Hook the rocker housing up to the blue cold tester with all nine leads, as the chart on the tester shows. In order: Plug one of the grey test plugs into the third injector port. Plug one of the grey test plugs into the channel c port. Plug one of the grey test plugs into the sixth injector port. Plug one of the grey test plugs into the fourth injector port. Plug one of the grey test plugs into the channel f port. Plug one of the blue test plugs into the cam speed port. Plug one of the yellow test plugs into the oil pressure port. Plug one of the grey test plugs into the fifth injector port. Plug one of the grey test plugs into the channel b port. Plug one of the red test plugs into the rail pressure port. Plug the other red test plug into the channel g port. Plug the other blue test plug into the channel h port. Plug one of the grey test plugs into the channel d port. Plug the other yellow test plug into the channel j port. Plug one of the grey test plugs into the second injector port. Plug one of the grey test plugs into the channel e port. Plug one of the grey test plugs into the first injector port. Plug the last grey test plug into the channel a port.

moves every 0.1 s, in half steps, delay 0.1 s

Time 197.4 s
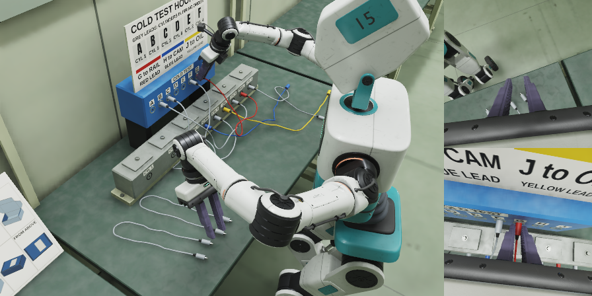C543 R483723591463589527557499582014e575686597 L499729413526593473428500430027e527659372

hold
hold
R505498493498498499515
R505498493498498499514
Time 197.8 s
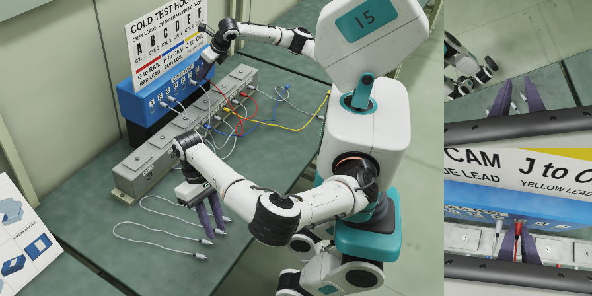C543 R483723591462588528557499582014e575686598 L499729413526593473428500430027e527659372

hold
hold
hold
R499500502
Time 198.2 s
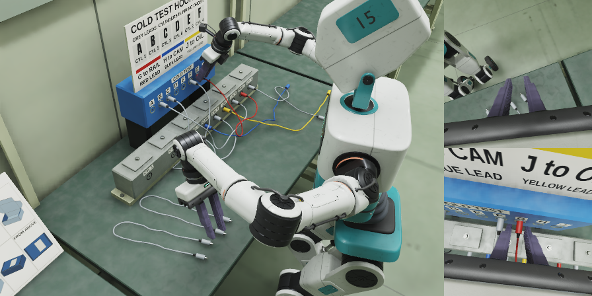C543 R484723590462589527556499583027e576686598 L499729413526593473428500430027e528659371

hold
hold
hold
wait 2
R507480492
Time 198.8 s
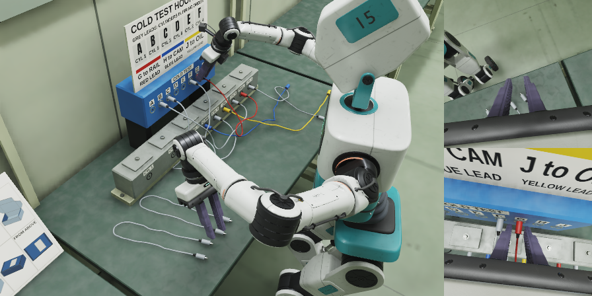C543 R483723591462589527556499583028e576686598 L499729413526593473428500430027e527659371

R520458489500502500500
R541448495500508500500
R561454505501516498500
R573476521501524498500
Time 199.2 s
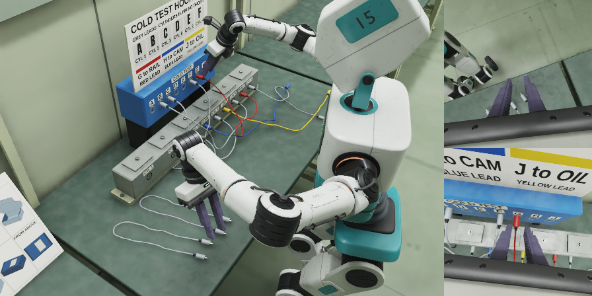C543 R492713590464589529561499579028e579683599 L499729413526593473428500430027e527659371

R581502535498530499500
R585514541498532499500
R585516541499534497500
R582516542501534498500e556500521
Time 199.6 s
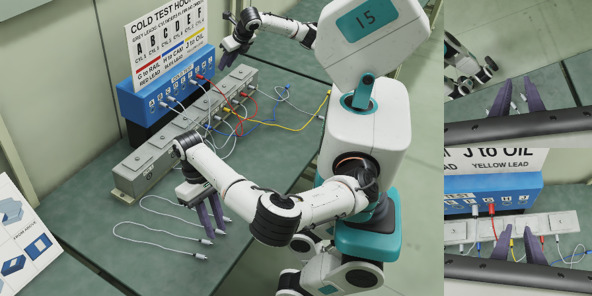C543 R508714597470589535576500565028e587684604 L499729413526593473428500430027e527659371

R582518542501534498500e557502519
R583516540498534499500
R583518540499534497500
R582520542499534497500
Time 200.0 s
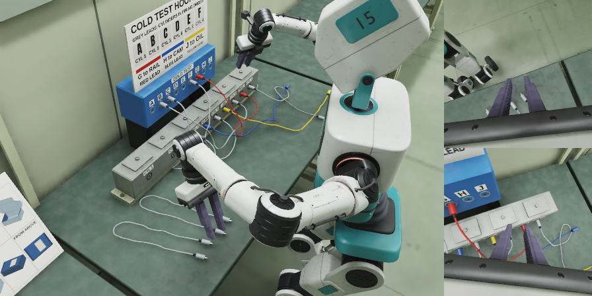C543 R526717606480589542590500543028e600685608 L499729413526593473428500430027e528659371

R580526541498534499504
R573536544500534500500
R564546545501534498500
R557552547501534498500
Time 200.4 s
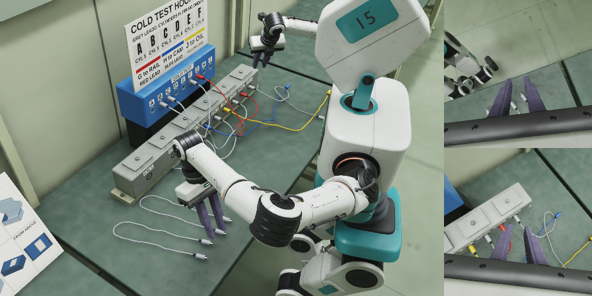C543 R543724615492589545598500518029e614687610 L499729413526593473428500430027e528659371

R552556547500532500500
R552558547500532500500
R553556545500532500500
R552556547500532500500
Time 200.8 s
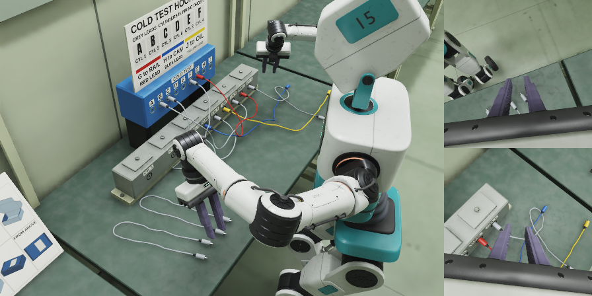C543 R555737625504589546600499493032e624689610 L499729413526593473428500430027e528659371

R553556550498532499500
R553554550500532500500
R554552548500532500500
R552552547500532500500
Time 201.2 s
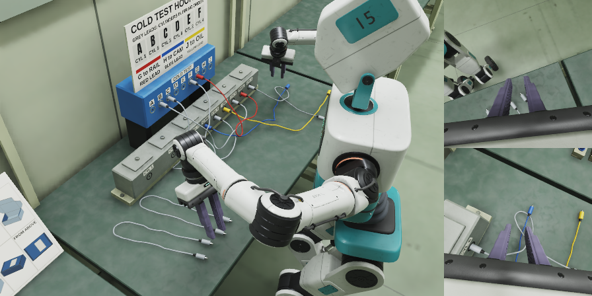C543 R567749636515589543595499468032e632689609 L499729413526593473428500430027e528659371

R549552544500532500500
R540540535500524500500
R525528523500516500500
R513514512
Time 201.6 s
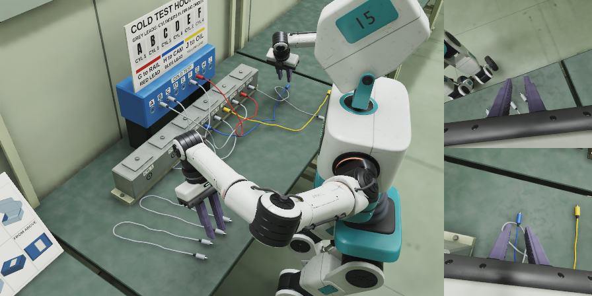C543 R577759645524589538586499449032e635689608 L499729413526593473428500430027e528659371

hold
hold
hold
R504508506500500500491
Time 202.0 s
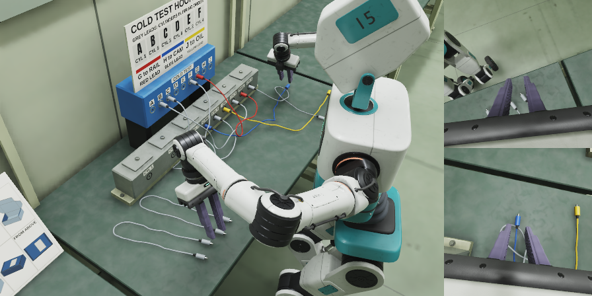C543 R578760646525589538585499448032e635689608 L499729413526593473428500430027e528659371

R508518512
R512528518
R513534522
R514536525
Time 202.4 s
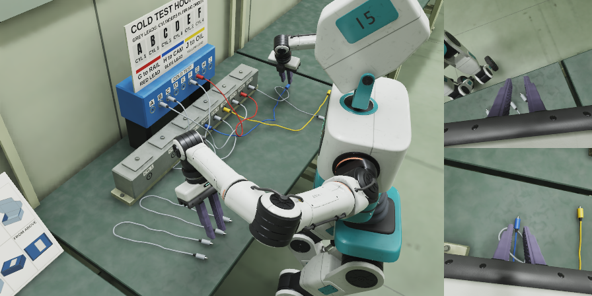C543 R580765649525589538585498448023e636689608 L499729413526593473428500430027e528659371

R513532522
R510524517
R506518513
R504518506
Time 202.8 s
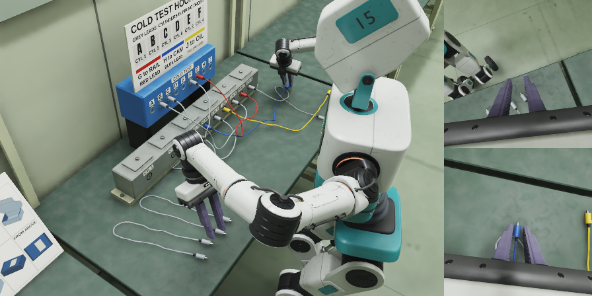C543 R583771653525589538585499448023e636690608 L499729413526593473428500430027e528659371

R501518503
R500516500
R499512497
R498506495
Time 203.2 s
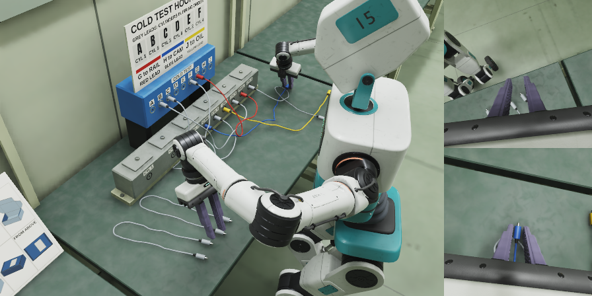C543 R583775654525589538585499448023e635690608 L499729413526593473428500430027e528659371

R494500493
R494500493
R496500494
hold
